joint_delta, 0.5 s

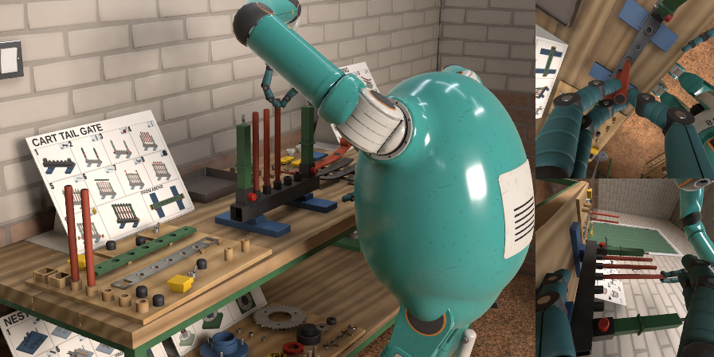R joints 69 81 -124 117 45 70 -10, 287 -174 962, 23 95 21, -23 -16 96, 126, tips 0 -75 146, 12 74 147, -12 74 147. L joints 129 36 -87 83 -61 89 -76, 432 -28 1161, 8 1 -100, -85 -52 -7, 0, tips 0 9 144, 12 -12 146, -12 -3 145. Torso joints 481. Base. Camera -721 1568 1523, 58 -77 -28, -80 -60 -1

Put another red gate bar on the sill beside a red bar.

Rt500500500i500500500m500500500 L491500497511493489506500t500484491i500523488m500501500
